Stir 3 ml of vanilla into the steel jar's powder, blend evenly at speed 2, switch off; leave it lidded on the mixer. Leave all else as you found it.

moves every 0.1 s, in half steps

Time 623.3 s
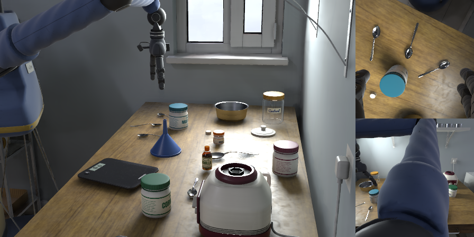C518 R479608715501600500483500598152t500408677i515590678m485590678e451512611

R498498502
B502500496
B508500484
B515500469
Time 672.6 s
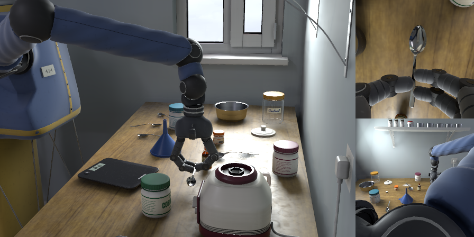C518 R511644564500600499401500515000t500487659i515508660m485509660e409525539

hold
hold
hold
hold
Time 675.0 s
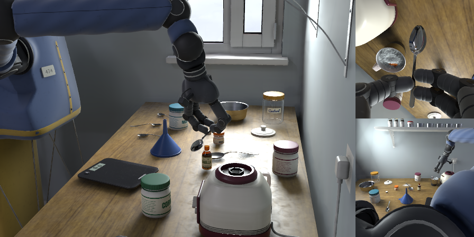C518 R524606549526594523430501571000t500487659i515508660m485509660e391525530

R532468477505548495500
R529472480505542495500e495508495
R523476481503536494500e498504498
R516480486503528496500e500504498
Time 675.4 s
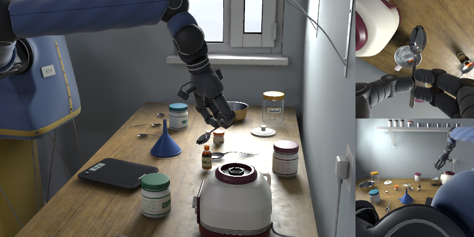C518 R531600543535592517457500590000t500487659i515508660m485509660e390525529

R511486492503518496500
R507490497500510498500
hold
hold
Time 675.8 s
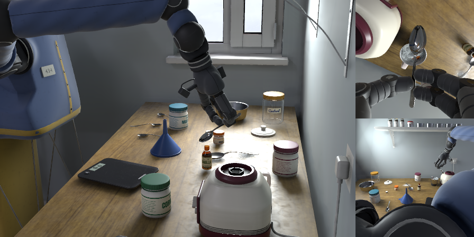C518 R533599542538592514465500594000t500487659i515508660m485509660e390526529

hold
hold
hold
hold
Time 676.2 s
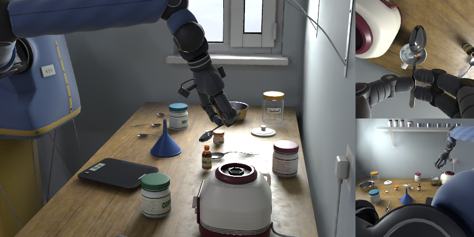C518 R532599542538591514465500594000t500487659i515508660m485509660e390526529

hold
hold
hold
hold
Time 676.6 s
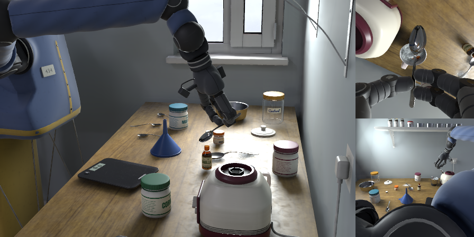C518 R532599542538591514465500594000t500487659i515508660m485509660e390526529

hold
hold
hold
hold
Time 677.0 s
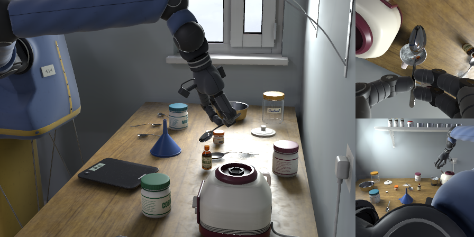C518 R532599542538591514465500594000t500487659i515508660m485509660e390526529

R507498505501502492500
R519500507504506485500
R527504506506508477500
R537506512507510469500
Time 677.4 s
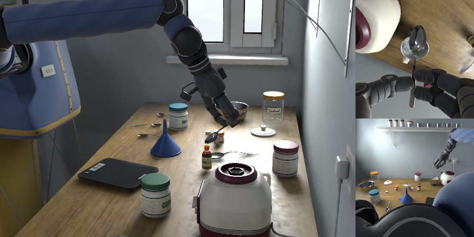C518 R537600543547587515468501595000t500487659i515508660m485509660e386530526

R543508513510512463500
R550506514510514459500t500507495i500498499
R550508514511514455500
R546510515511514455500
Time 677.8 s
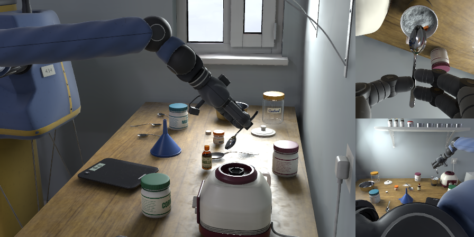C518 R548602545570570515478501597000t500487659i515508660m485509660e378544519

R523514508510510459500e449570474
R501518504508504463500e447562477
R488520502505502468500
R484520501504500474500
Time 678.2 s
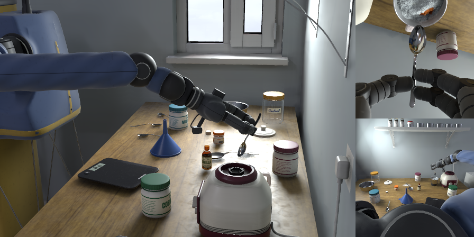C518 R551606546586549514483501599000t500487659i515508660m485509660e369556515

R484524499503500482500
R488536500
R493542503
R497542504
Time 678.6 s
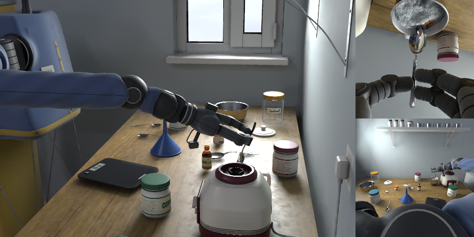C518 R549613546589542515483501599000t500487659i515508660m485509660e364562514

R498540502
R500536502
R505532505e512512502
R509524507e516508502
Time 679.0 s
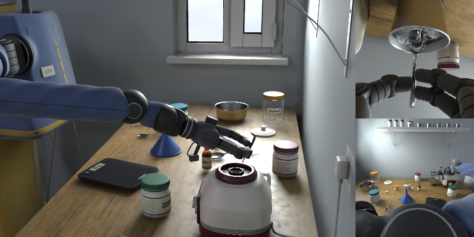C518 R549622546589542515483500599000t500487659i515508660m485509660e365565514

R506512515e512504504
R495504519
R484496514
R475490502
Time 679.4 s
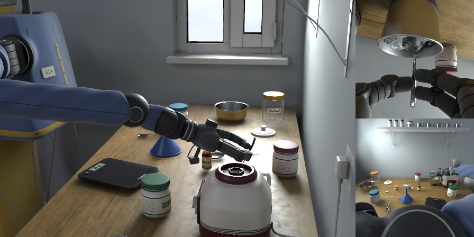C518 R549624548589542515483500599000t500487659i515508660m485509661e365565514

R478496488
R487498480
R502498476
R513496480
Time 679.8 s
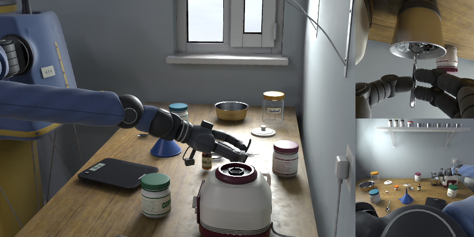C518 R546624544589542515483500599000t500487659i515508660m485509661e362566513

R522496491
R526496504
R520496517
R510496526
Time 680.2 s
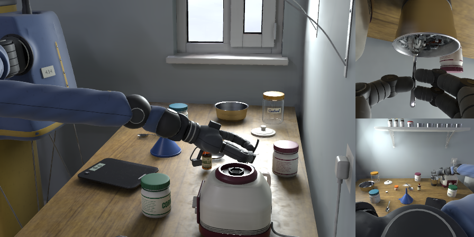C518 R551624544589542515483500599000t500487659i515508660m485509661e367566514

R496496528e504500501
R486498526e496496499
R475496514
R471498502
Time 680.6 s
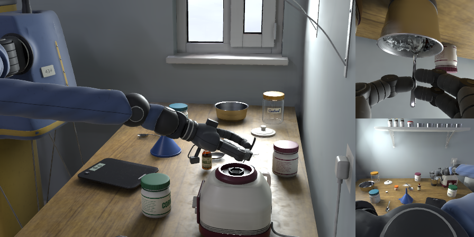C518 R549624549589542515483501599000t500487659i515508660m485509661e366565514

R478494486
R489496480
R501496478
R513496480
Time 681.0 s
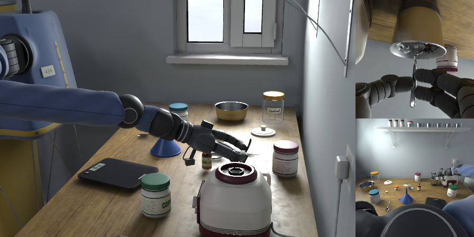C518 R546624544589542515483500599000t500487659i515508661m485509661e362566513

R522496489
R526496504
R520496517
R510496526
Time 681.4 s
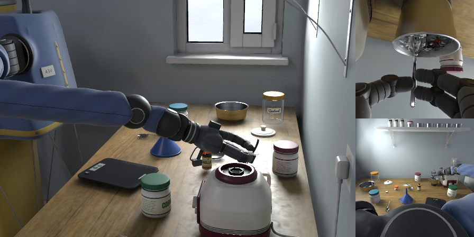C518 R551624544589542515483500599000t500487659i515508660m485509661e367566514

R496496528
R484496526
R476496512
R473496504e481498495
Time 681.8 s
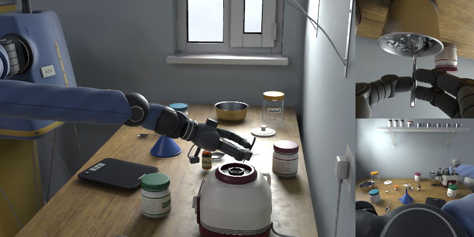C518 R549624548589542515483501599000t500487659i515508660m485509661e365566514

R482496499
hold
hold
hold
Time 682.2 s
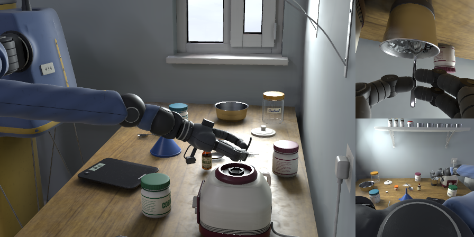C518 R547624548589542515483500599000t500487659i515508660m485509661e364565513

hold
hold
hold
R497496504
